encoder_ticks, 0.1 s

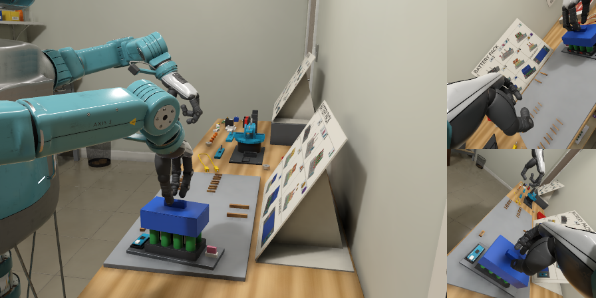R joints 97 38 -88 96 107 -55 -26, 504 -69 140, -2 6 -100, 20 98 5, 21, tips 15 29 124, 25 64 126, 6 65 125. L joints 124 75 -103 133 76 -68 48, 437 266 198, -1 0 -100, -97 25 1, 12, tips 18 -28 107, 18 -66 108, 6 -44 74. Torso joints 280. Camera 700 -760 442, -14 95 -28, 99 15 2
3156,2483,1042,3137,3268,1425,1753,21,15,29,124,25,64,126,6,65,125,3457,2906,879,3566,2918,1271,2589,12,18,-28,107,18,-66,108,6,-44,74,280

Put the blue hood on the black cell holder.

3188,2538,1036,3205,3230,1435,1860,52,15,11,124,24,82,125,6,81,125,3457,2905,879,3566,2917,1271,2590,12,18,-28,107,18,-65,108,6,-44,74,280
